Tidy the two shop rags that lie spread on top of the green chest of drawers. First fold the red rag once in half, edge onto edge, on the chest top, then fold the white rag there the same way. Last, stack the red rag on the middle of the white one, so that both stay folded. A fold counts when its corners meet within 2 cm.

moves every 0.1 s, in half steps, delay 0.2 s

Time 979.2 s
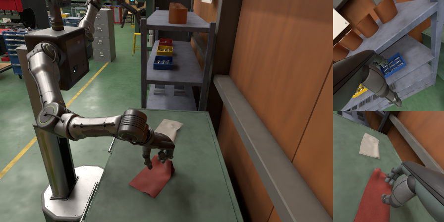C528 R496640407500600501569499572040t518527648i528584649m508585649r488548578l474546571e406604418 L439553674500600500400500502114t518513647i525376648m505375649r485375645l467377622e355524735

R479500474500496500500
hold
hold
hold
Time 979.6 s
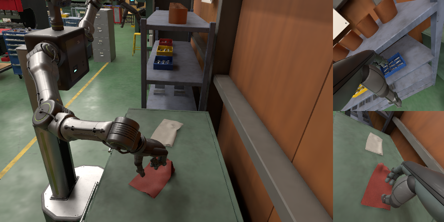C528 R490640399500600501566499575040t518527648i528584649m508585649r488548578l475546571e405601417 L439553674500600500400500502114t518513647i525376648m505375649r485375645l467377622e354523735

R496498502
hold
hold
R495502498498494501500i500501500
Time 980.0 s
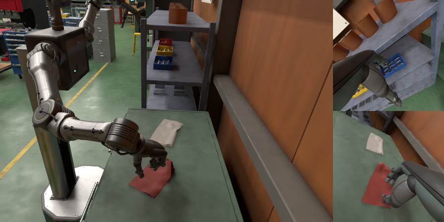C528 R490640398500600501566499575040t518527648i528584649m508585649r488548578l475546571e405600417 L439553674500600500400500502114t518513647i525376648m505375649r485375645l467377622e354523735

R493508494498488501500t501506499i500498500m499497499r500500499l500500499
R490514489498482501500t500501500i500500501m500499500r500499500l500500501
R489520485499476498500t500503500i500499500m500498500l501500500
R489526485499476498500t501511498i500495499m500495499r500500498l500500498
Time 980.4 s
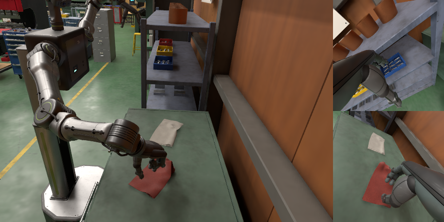C528 R489641398500600500563500578036t518530647i528583649m507583648r488548578l475546570e406600417 L439553674500600500400500502114t518513647i525376648m505375649r485375645l467377622e354523735

R490532487500478500500t500501500i500498500m500499500r500501500l500500499
R492536493498486501500t500496501i500501501m500501501r500500501l500500501
R493538499498492501500
R494532501i500501500
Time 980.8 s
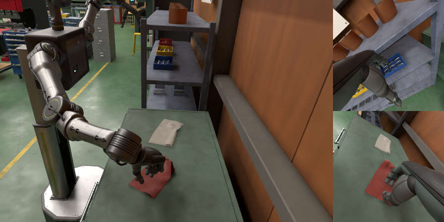C528 R488646395500600501552499585029t518534647i528581649m508581648r488548577l475546570e412598420 L439553674500600500400500502114t518513647i525376648m505375649r485375645l467377622e355523735

R496522502
R496512502
hold
hold
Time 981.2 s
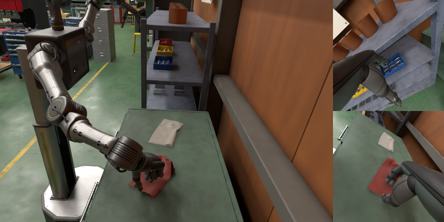C528 R488652394500600500550500586036t518529648i528582649m508582649r488548579l475546571e414599422 L439553674500600500400500502114t518513647i525376648m505375649r485375645l467377622e355524735

R497496504
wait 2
R496500502
R496506502
R497512504
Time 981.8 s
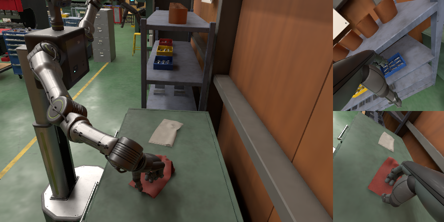C528 R488652394500600500550500586036t518529648i528582649m508582649r488548579l475546571e414599422 L439553674500600500400500502114t518513647i525376648m505375649r485375645l467377622e355523735

R497514504
R496516502m500501500
R496516502
hold
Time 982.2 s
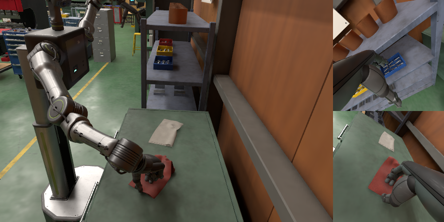C528 R488653395500600500550500586035t518529648i528582649m508581649r488548579l475546571e415599422 L439553674500600500400500502114t518513647i525376648m505375649r485375645l467377622e354523735

Ri501502501
Rm500502501
Rt500501500i501503501m500503501
hold
R496516500
Rt500503500i501500501m500500501
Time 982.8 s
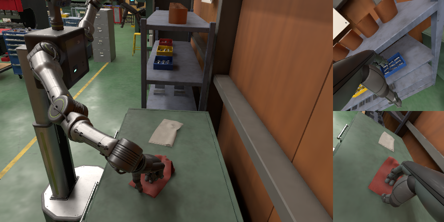C528 R488653395501600500550499586035t518528648i528581649m508582649r488548579l475546571e415599422 L438554675500600500400500502114t518513647i525376648m505375649r485375645l467377622e355523735

R495516498t500506500i501496500m500496500
R493516494i500496500m500496500
R492516493t500506500i500495500m500495500
R491516491t500506499i500496500m500496500
R491518491t500506499i500496500m500496500
R490518489i500496500m500495500
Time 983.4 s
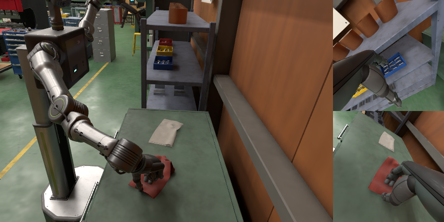C528 R488653394500600500550500586027t518532648i528577649m508578649r488548579l475546571e416598423 L439554675500600500400500502114t518513647i525376648m505375649r485375645l467377622e355523735

R490516489t500505500i500499500
R490516489i500502500m500496500
R490518489t500504500m500496500
R490518489t500504500m500496500
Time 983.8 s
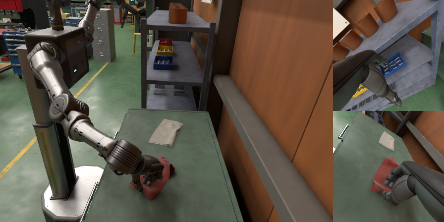C528 R487653393501600500550499586018t518537648i528573649m508572649r488548579l475546571e417597423 L438554675500600500400500502114t518513647i525376648m505375649r485375645l467377622e354523735

R490518489t499504500i500502501m500501500
R489516490t499503500i500503501
Rt499503501
R493518494t499503500
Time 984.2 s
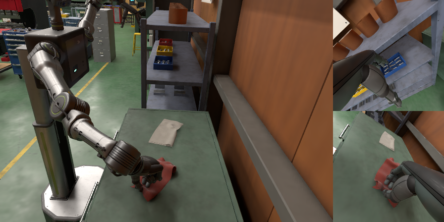C528 R486653392501600500550499587012t519542648i528574648m508571649r488548579l475546571e417596423 L438554675500600500400500502114t518513647i525376648m505375649r485375645l467377622e354523735

Rt500504500
Rt500504500
R495518498
Rt500505500
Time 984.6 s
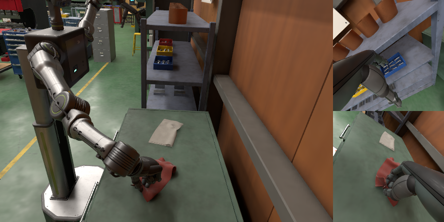C528 R486653391501600501550499586011t518546648i528577649m508573649r488548579l475546571e418595423 L439554675500600500400500502114t518513647i525376648m505375649r485375645l467377622e354523735

Rt500505499
Rt500507499
Rt500506498i500498500m500498500l500500499
Rt501510496i500495499m499496499r500501497l500500497
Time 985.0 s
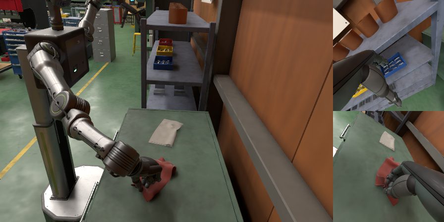C528 R486653391501600500550500586008t518549649i528578649m508572649r488548579l475546571e418595423 L438554675500600500400500502114t518513647i525376648m505375649r485375645l467377622e355523735

Rt502515494i499492498m499493497r500500496l501500497
Rt502515494l501501497
Rr500500497l501501497
Rr500500497l501501497
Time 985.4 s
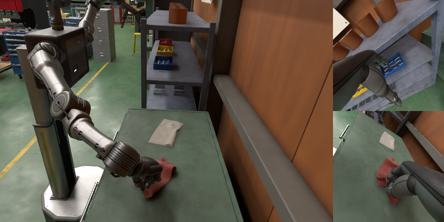C528 R486653392501600501550499586002t517553647i528575648m507571648r488548575l475547568e418595423 L439554675500600500400500502114t518513647i525376648m505375649r485375645l467377622e354523735

Rr500500497l500500497
Rt503520492i499491498m500492497r500501497l500500497
R495514498t503521491i499490497m500491496r500501497
R495512498r500501497l500501497
Rr499501497
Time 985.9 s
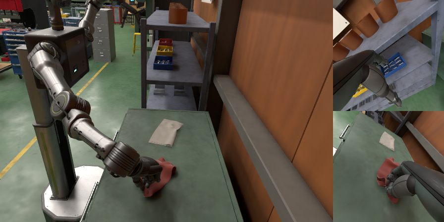C528 R486653392501600501550499586001t517554647i527575648m507571648r489548571l475547564e418595423 L439554675500600500400500502114t518513647i525376648m505375649r485375645l467377622e354523735

hold
Rr499501498l500501499
Rr500502499
Rr500502499
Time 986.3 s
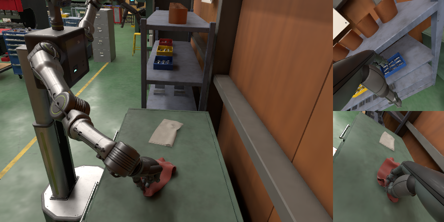C528 R486653391501600501550499586001t517554647i528575648m508571648r488549567l474549561e417595423 L439554675500600500400500502114t518513647i525376648m505375649r485375645l467377622e354523735

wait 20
R496500500500500500500
R495496498
R496482500502500499500
R496464502
R497448508504500498500
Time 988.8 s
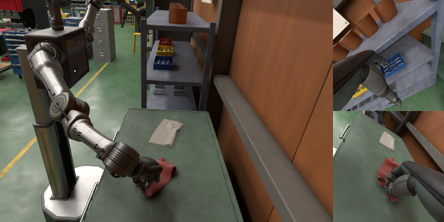C528 R486653391501600501550499586001t517554647i528575648m508571648r488551567l474549561e417596422 L439554674500600500400500502114t518513647i525376648m505375649r485375645l467377622e354523735

R499444512505500497500
R500444513507500497500
R501446513507500497500
R502454510507500497500
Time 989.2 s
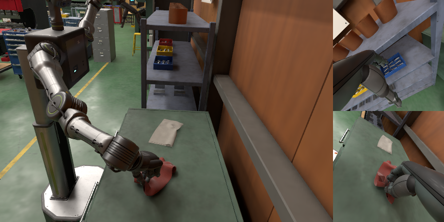C528 R486646392502600503550497586000t517554647i528574648m508571648r488551567l474549561e415594421 L439553674500600500400500502114t518513647i525376648m505375649r485375645l467377622e355524735

R500466509
R499478507
hold
hold
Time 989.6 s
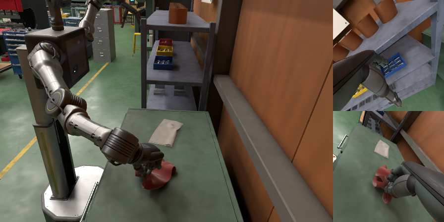C528 R487639393503600507550493586000t517554647i528574648m508571648r488551567l474549561e415591420 L439553674500600500400500502114t518513647i525376648m505375649r485375645l467377622e355524735

hold
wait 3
R495498504
hold
R495498504
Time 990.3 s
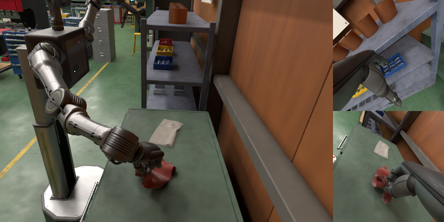C528 R487638393503600507550492586000t517555647i528574648m508571648r488551567l474549561e415591420 L439553674500600500400500502114t518513647i525376648m505375649r485375645l467377622e354523735

Rt503520491
hold
hold
R498484505501500497500
R500470509503500496500
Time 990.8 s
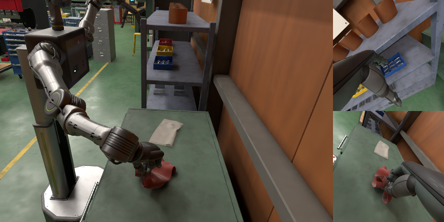C528 R487638394503600507550492586000t517555647i528574648m508571648r488551567l474549561e415591420 L439553674500600500400500502114t518513647i525376648m505375649r485375645l467377622e354523735

R501446513505500496500
R503430516506500495500
R505418520506500495500m499490496
R507414523508500494500
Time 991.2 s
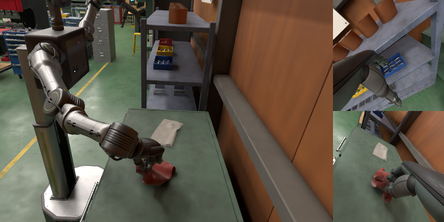C528 R488633395505600509550490586000t517555647i528574648m508571648r488551567l474549561e414590419 L439553674500600500400500502114t518513647i525376648m505375649r485375645l467377622e354523735

R509414529508500494500
R513416532509500496500
R515420537507498497500
R518424542507498497500
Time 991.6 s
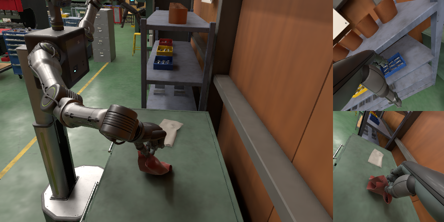C528 R490619398508599513550485585000t517555647i528574648m507571648r488551567l474549561e413586418 L439553674500600500400500502114t518513647i525376648m505375649r485375645l467377622e354523735

R520430548505498497500
R523432553505498497500
R524440560505496497500
R524444566504494498500
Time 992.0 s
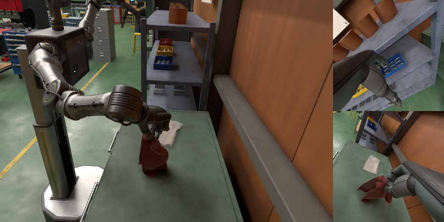C528 R493607405510598516548481585000t517555647i528574648m507571648r488551567l474549561e415582419 L439553674500600500400500502114t518513647i525376648m505375649r485375645l467377622e354523735

R525454572502492499500
R526460574502492499500
R522466571502492499500
R519472564502494499500
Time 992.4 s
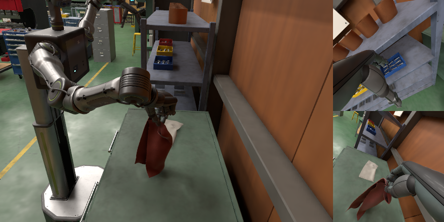C528 R498598416510598518545480587000t517555647i528574648m507571648r488551567l474549561e419581421 L439553674500600500400500502114t518513647i525376648m505375649r485375645l467377622e354523735

R515478550
R510484535500496500500
R503490521
hold
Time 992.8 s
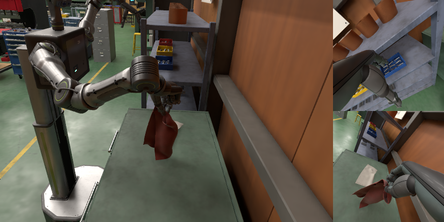C528 R502594426509598519543479588000t517555647i528574648m507571648r488551567l474549561e422582424 L439553674500600500400500502114t518513647i525376648m505375649r485375645l467377622e354523735

R497496504
hold
hold
hold
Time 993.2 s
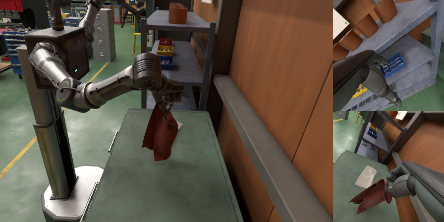C528 R503593428509598519541479589000t517555647i528574648m507571648r488551567l474549561e424582425 L439553674500600500400500502114t518513647i525376648m505375649r485375645l467377622e355524735

hold
hold
hold
R496498502
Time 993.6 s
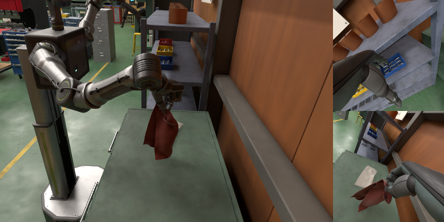C528 R503593428509598519541479589000t517555647i528574648m507571648r488551567l474549561e424582425 L439553674500600500400500502114t518513647i525376648m505375649r485375645l467377622e355524735

hold
hold
hold
hold
